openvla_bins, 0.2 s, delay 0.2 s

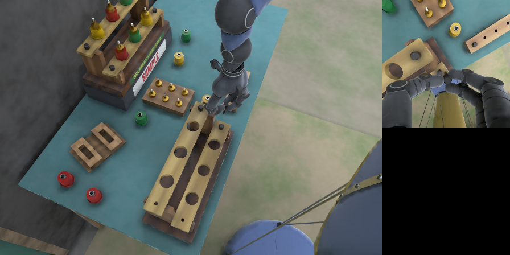R 112 -66 920, 1 49 87, 85 -46 26, 5, tips 0 -16 158, 15 13 160, -15 9 159. Base. Camera 944, 2 -50 -86

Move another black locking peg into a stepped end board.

114 160 110 129 119 113 0 128 128 128 128 128 128 128 128 128 128 128 128
